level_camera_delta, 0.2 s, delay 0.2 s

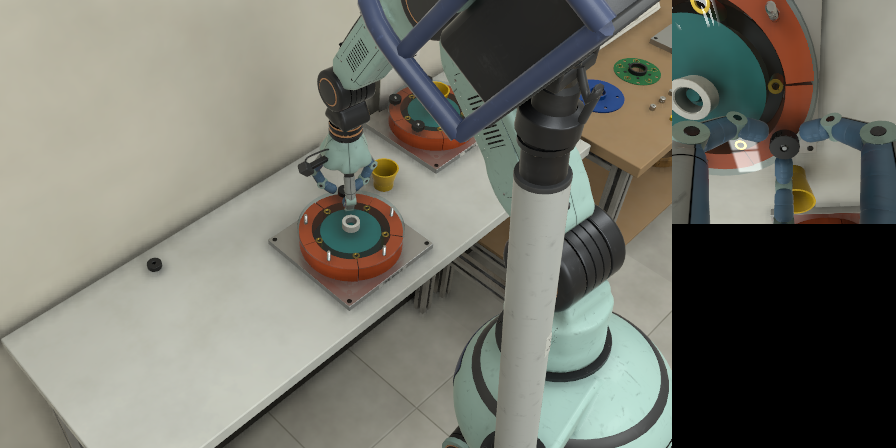R 24 1041 1079, 1 100 -1, -16 1 99, 33, tips 0 -24 133, 21 12 133, -21 12 133. Base. Camera 1932, 0 72 69, 100 -1 0

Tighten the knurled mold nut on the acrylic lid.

R499500500500442500501t500500500i500500500m500500500 B500500500
